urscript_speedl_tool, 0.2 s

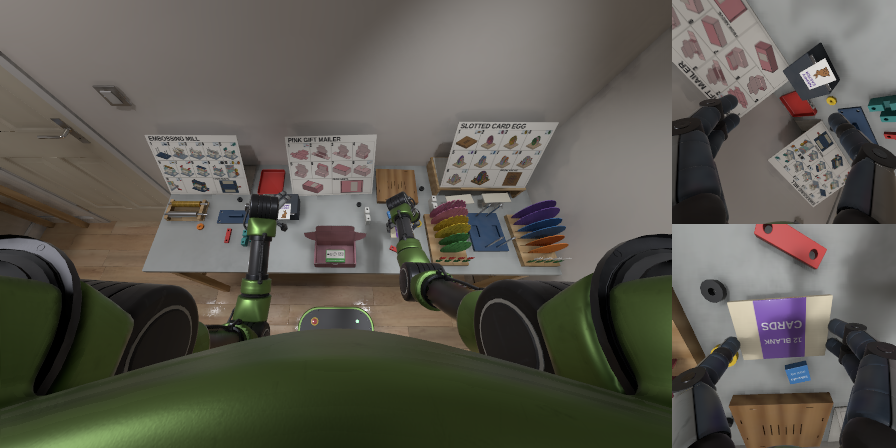R 303 954 435, -2 100 0, -100 -2 -3, 96, tips 0 -58 145, 12 55 146, -12 54 146. L -224 745 429, 10 71 69, -64 58 -50, 100, tips 0 59 145, 12 -58 147, -12 -58 147. Base. Head 0 64. Camera 1012, 0 90 43, 100 0 0

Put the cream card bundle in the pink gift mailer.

speedl(in_tool([0.000, 0.002, -0.034, 0.00, 0.00, 0.00]), a=5) # right
rq_move(91) # right
set_thumb([0.000, 0.000, 0.000]) # right
set_index([0.000, 0.000, 0.000]) # right
set_middle([0.000, 0.000, 0.000]) # right
speedl(in_tool([0.000, 0.000, 0.000, 0.00, 0.00, 0.00]), a=5) # left
rq_move(52) # left
set_thumb([0.000, 0.000, 0.000]) # left
set_index([0.000, 0.000, 0.000]) # left
set_middle([0.000, 0.000, 0.000]) # left
set_base([0.000, 0.000, 0.00])
set_head([0.00, 0.00])
